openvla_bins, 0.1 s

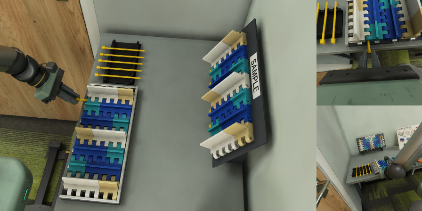R -274 -22 1024, 64 47 61, -10 84 -54, 11. Base. Camera 1695, 0 -54 -84

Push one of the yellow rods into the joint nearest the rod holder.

134 129 127 128 128 128 0 128 128 128
